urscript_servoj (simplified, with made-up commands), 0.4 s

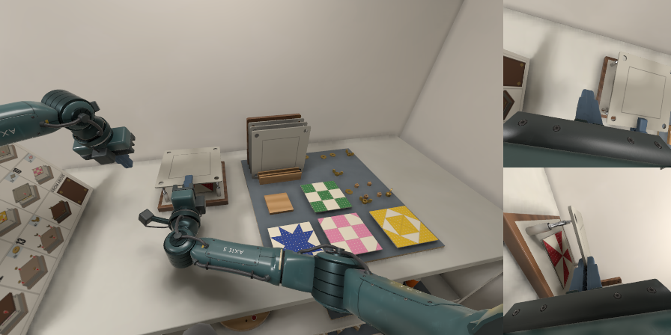R joints 43 -2 -73 73 -50 -70 1, 602 59 88, 100 -5 0, 0 0 100, 4. L joints 99 36 -105 74 -91 59 38, 650 215 139, 42 -10 -90, -5 -99 9, 0. Torso joints 333. Base. Head -12 38. Camera 114 -17 494, 77 -16 -61, -20 -98 0
right: servoj([0.7464, -0.0294, -1.2698, 1.2675, -0.8785, -1.2186, 0.0127])
right: rq_move(247)
left: servoj([1.7238, 0.6259, -1.8394, 1.2835, -1.5941, 1.0282, 0.6599])
left: rq_move(255)
set_torso([0.333])
set_base([0.000, 0.000, 0.0000])
set_head([-0.2013, 0.6597])

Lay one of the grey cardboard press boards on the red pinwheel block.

right: servoj([0.7437, -0.0276, -1.2714, 1.2639, -0.8835, -1.2163, 0.0196])
right: rq_move(255)
set_base([0.000, 0.000, -0.0001])
set_head([-0.1998, 0.6594])
